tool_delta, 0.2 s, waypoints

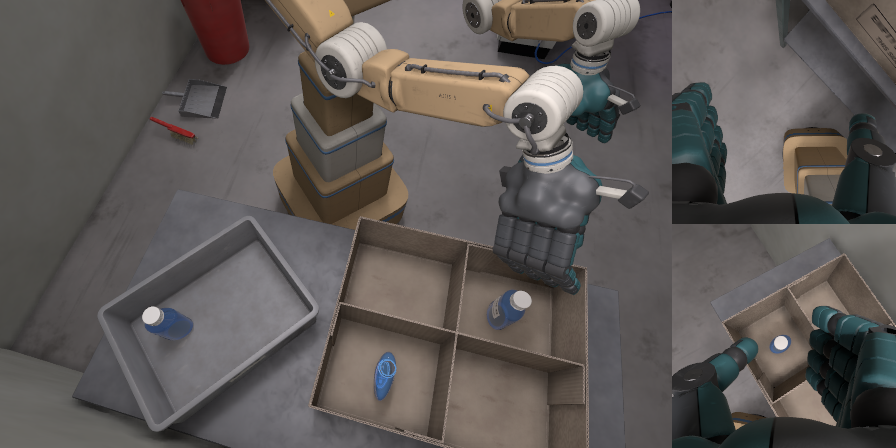R 348 601 232, 36 82 -45, -74 -5 -68, 63, tips 0 -46 180, 43 42 184, 14 42 184, -14 42 184, -43 42 184. L 486 717 548, 12 97 -23, -87 0 -50, 156, tips 0 97 180, 43 -93 183, 14 -93 183, -14 -93 183, -43 -93 183. Camera 953, -2 90 43, 100 2 0

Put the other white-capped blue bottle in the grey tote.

R487499517500500500499t500501500i500500500m500500500r500499500l500500500 L494500520500500500500
